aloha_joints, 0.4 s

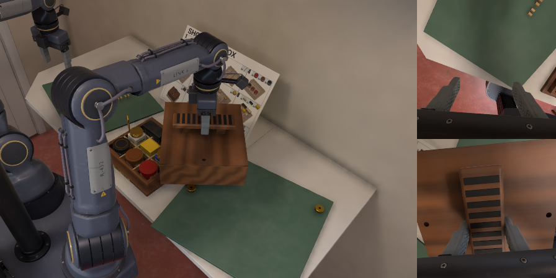R joints -64 34 -73 81 13 86 42, 454 -163 1154, 0 0 -100, -73 -68 0, 50. L joints -2 0 -22 94 -19 80 -2, 356 407 1119, 0 0 -100, 26 -96 0, 80. Torso joints 530. Base. Camera -108 -627 1825, 55 44 -71, 66 -75 5
[-0.041, 0.000, -0.376, 1.640, -0.337, 1.393, -0.027, 0.73, -1.125, 0.601, -1.268, 1.419, 0.219, 1.493, 0.728, 0.45, 0.530, 0.000, 0.000, 0.000]

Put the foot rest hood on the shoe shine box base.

[-0.041, 0.000, -0.376, 1.640, -0.336, 1.393, -0.027, 0.73, -1.233, 0.623, -1.184, 1.396, 0.219, 1.526, 0.626, 0.36, 0.530, 0.000, 0.000, 0.000]
